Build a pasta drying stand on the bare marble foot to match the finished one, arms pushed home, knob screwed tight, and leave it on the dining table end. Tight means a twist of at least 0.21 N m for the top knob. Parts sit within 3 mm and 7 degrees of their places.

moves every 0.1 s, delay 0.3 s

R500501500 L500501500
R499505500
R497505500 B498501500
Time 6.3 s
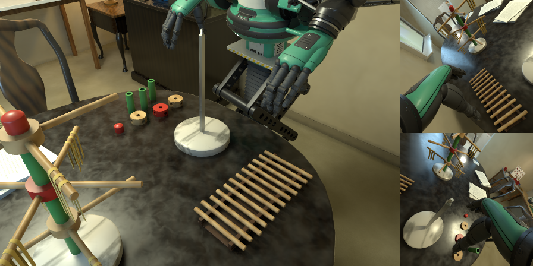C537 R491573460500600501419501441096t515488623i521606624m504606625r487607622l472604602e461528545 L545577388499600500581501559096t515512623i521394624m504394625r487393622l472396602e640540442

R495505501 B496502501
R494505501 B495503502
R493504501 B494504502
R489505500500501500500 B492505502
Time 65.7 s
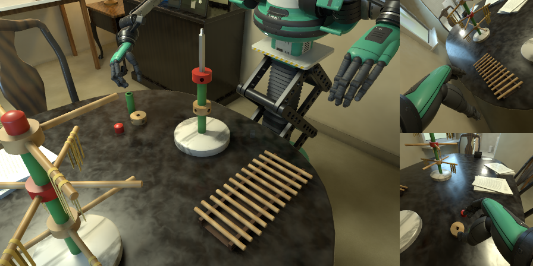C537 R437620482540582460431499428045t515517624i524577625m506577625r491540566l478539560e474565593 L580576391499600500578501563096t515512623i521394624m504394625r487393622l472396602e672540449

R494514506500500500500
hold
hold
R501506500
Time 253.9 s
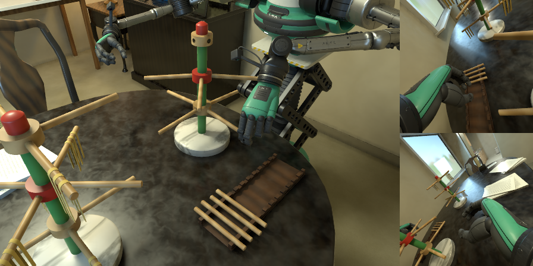C537 R428599489569525432430500429030t515524624i524569626m506569625r490540567l479539559e478583590 L529614393496600494550507586016t515469625i523437625m506438625r490460566l478461560e629556420

L496539472494510505500
L497530478495507505500
L498523484497505504500
L499515491
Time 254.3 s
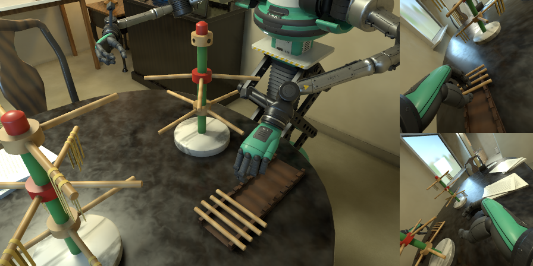C537 R428599489569525432430500429030t515524624i524569626m506569625r490540567l479539559e478583590 L527633378488598485563519575016t515469624i523438625m506438625r490460566l478461560e628562420

L499509497499501501500
hold
L500505500
hold
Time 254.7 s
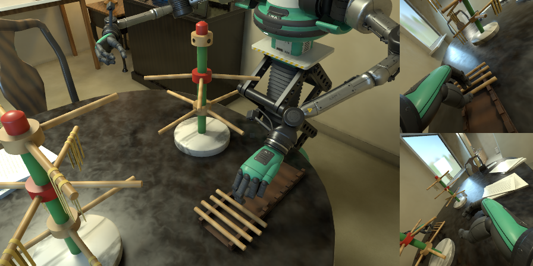C537 R428599489569525432430500429030t515524624i524569626m506569625r490540567l479539559e478583590 L526641370482597482568525569016t515469624i523438625m506438625r490460566l478461560e625565419

L499509499
L498516498
L497521497500500501500
L497521496m500501500
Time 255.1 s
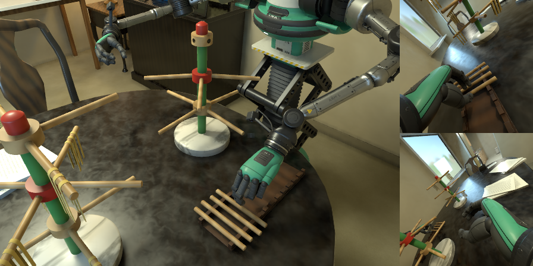C537 R428599489569525432430500429030t515524624i524569626m506569625r490540567l479539559e478583590 L525641370482597481568526568016t515469624i523438625m506438625r490460566l478461560e625566419

L497516497t500496500i500504500m500505500
L498509498m500505500
L499505498i500505500m500505500
Lt500501500i500505500m500501500
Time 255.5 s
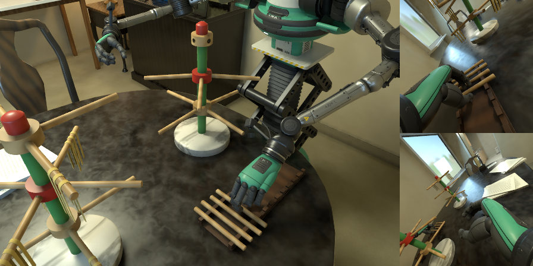C537 R428599489569525432430500429030t515524624i524569626m506569625r490540567l479539559e478583590 L524647369481596481568527568016t515469624i523438625m506438625r490460566l478461560e622569419

Li500505500
Lt500498500i500501500m500502499
Lt501492498i499501499m500504498r500500499l501500499
Lt501487497i499503498m500506498r500500497l501500497
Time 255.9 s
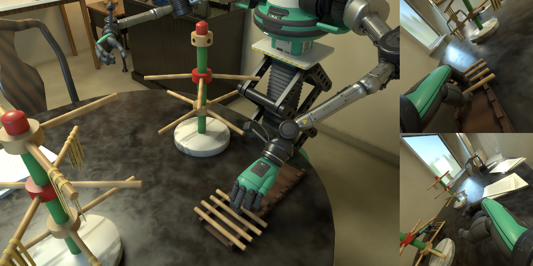C537 R428599489569525432430500429030t515524624i524569626m506569625r490540567l479539559e478583590 L524648368481596481568527568010t515467624i524443626m506442626r490460566l478461560e621569420

L500504500i499504498
L500498500t501490497i499505498r500500497l501500497
L499489501r500500497l501500497
L493477502501501499500t501491497
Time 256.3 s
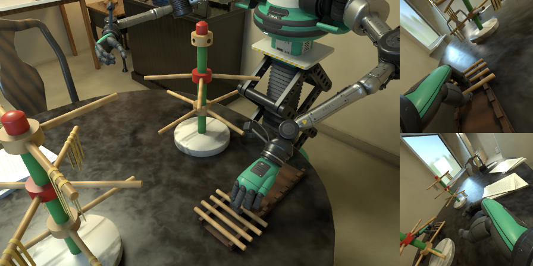C537 R428599489569525432430500429030t515524624i524569626m506569625r490540567l479539559e478583590 L524648368481596481568527568008t515466624i523443625m506443625r490460565l479461558e621570420

L484469503502502498500r500500497l500500498e491479497
L474464505502503498500i500504499r500499497l500500498
L468463507501502498500t500491498l500500498
L465464511501502498500r500499498l500499498
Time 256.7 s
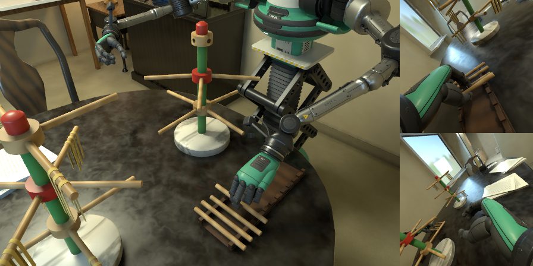C537 R428599489569525432430500429030t515524624i524569626m506569625r490540567l479539559e478583590 L523642369481597482568526568008t515466624i523443625m507444626r490460561l479461555e622567419

L463464514501502498500r500499498
L463465517l500499499e473482502
L463466520501501499500
L465468522501501499500r500499499l500499499
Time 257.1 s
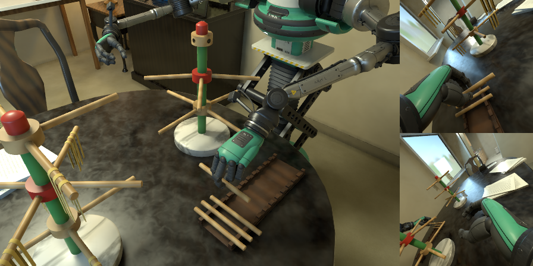C537 R428599489569525432430500429030t515524624i524569626m506569625r490540567l479539559e478583590 L510625372483597484571523566008t515466624i524443625m507444626r490459558l479460552e614559418

L466469525501501499500
L467471529501501499500
L468471533501502499500e474484509
L471473537e475483510
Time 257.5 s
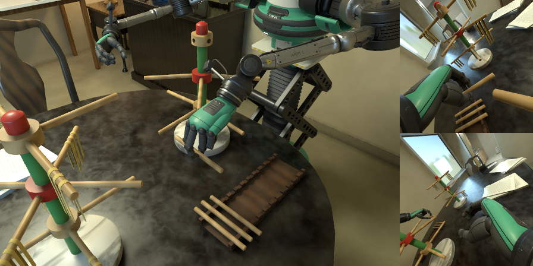C537 R428599489569525432430500429030t515524624i524569626m506569625r490540567l479539559e478583590 L495608380485598486573521565008t515466625i524443625m507444626r490459556l478459551e603552420

L474475539501501499500e477484511
L476478542e477485512
L479480545501501499500
L481482548
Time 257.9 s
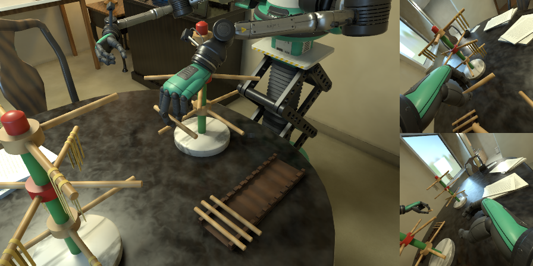C537 R428599489569525432430500429030t515524624i524569626m506569625r490540567l479539559e478583590 L481594394486598488574519564008t515466625i524443625m507444626r490458556l478459551e592546423

L484483549501501499500
Re500500501 L488485550e484486514
L491486552e485485514
L495488553500501499500e486486514
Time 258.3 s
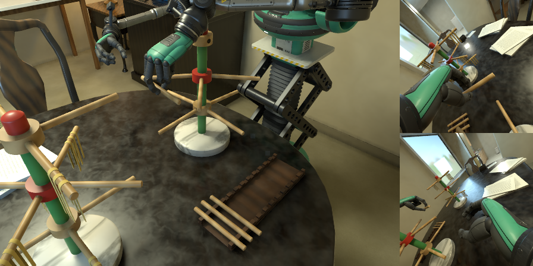C537 R428599489569525432430500429030t515524624i524569626m506569625r490540567l479539559e479583590 L472584413487599490575517564008t515466625i524443625m507444626r490458556l478459551e583540428

L499489554e489485514
L504489553
L509490552501501499500
L513490547
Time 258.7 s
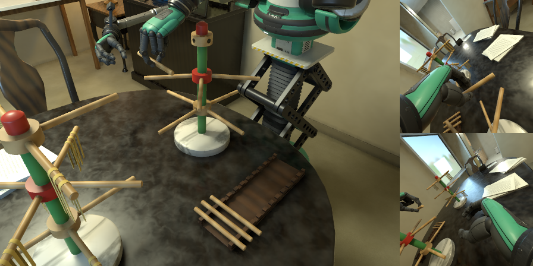C537 R428599489569525432430500429030t515524624i524569626m506569625r490540567l479539559e478583590 L468576435488599490576516563008t515466625i524443625m507444626r490458556l478459551e577534434

L517492541
L518495531e502488505
L516497521e505490502
L513499514e505492501
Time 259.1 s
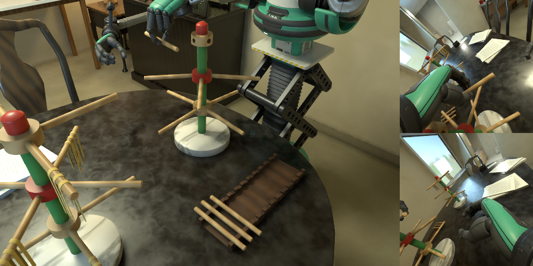C537 R428599489569525432430500429030t515524624i524569626m506569625r490540567l479539559e478583590 L471570457488599491577515562008t515466625i524443625m507444626r490458556l478459551e574529439

L511501510
L507502506
Lt501491497r499499500
L501504500
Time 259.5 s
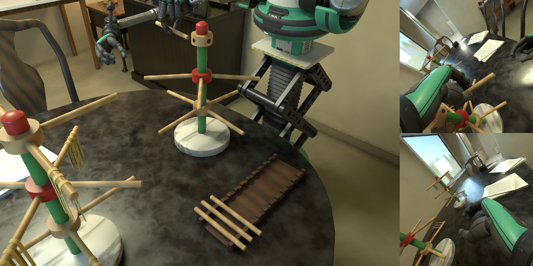C537 R428599489569525432430500429030t515524624i524569626m506569625r490540567l479539559e478583590 L478566467488599491577515562008t515466625i524443625m507444626r490458556l478459551e576524440

hold
hold
L502505499
L504504498499500499500
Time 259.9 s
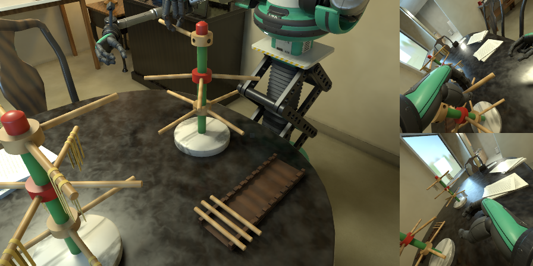C537 R428599489569525432430500429030t515524624i524569626m506569625r490540567l479539559e478583590 L480566469489599491577514562008t515466624i524443625m507444626r490457556l478459551e577524440

L505504497498500499500
L504504497498501499500
L504504497
L503504497
